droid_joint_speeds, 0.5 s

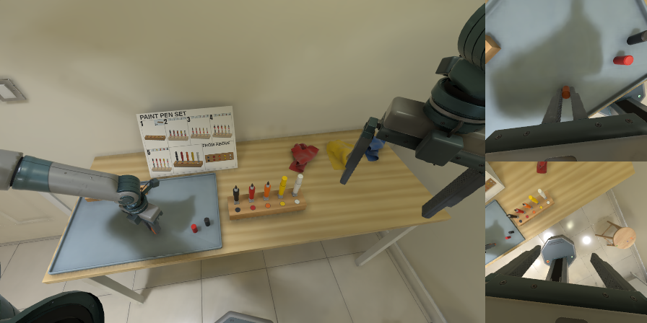R joints 100 47 -73 137 -67 101 -66, 394 -199 488, -1 0 -100, -34 -94 0, 128. L joints 75 64 -125 111 59 -49 -129, 413 414 38, 0 0 -100, -18 -98 0, 20. Torso joints 890. Base. Camera 133 16 814, 65 12 -75, 19 -98 0

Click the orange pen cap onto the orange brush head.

[-0.01, 0.00, 0.00, 0.00, -0.01, 0.00, 0.00, 0.00, 0.15, 0.05, 0.24, 0.27, 0.17, -0.38, 0.02, 1.00, 0.002, 0.000, 0.000, 0.000]
